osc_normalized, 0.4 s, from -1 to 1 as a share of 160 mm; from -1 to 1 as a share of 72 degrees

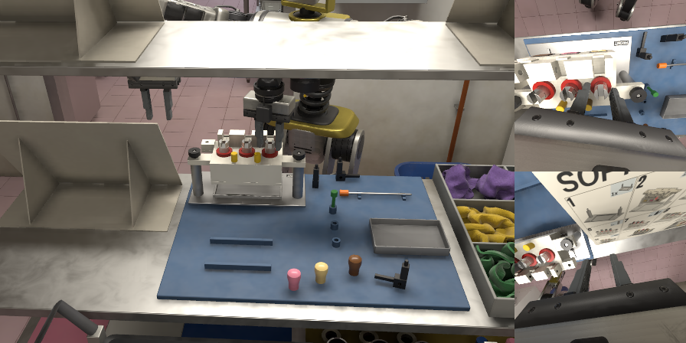R 493 -205 1111, 0 0 -100, 34 -94 0, 36. L 410 42 1041, 0 0 -100, -5 100 0, 36. Base. Camera 1380 448 1637, -77 -35 -54, -40 91 -2

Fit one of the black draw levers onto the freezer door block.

[0.000, 0.000, 0.000, 0.000, 0.000, 0.000, 0.35, -0.064, 0.067, 0.187, 0.001, -0.013, 0.019, 0.35, 0.000, 0.000, 0.000]
